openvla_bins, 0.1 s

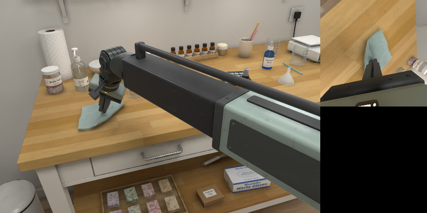R -204 6 904, -30 53 79, -92 -37 -10, 4. Camera 1407, -4 -86 -51

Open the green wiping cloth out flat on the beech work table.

131 127 126 121 131 141 0
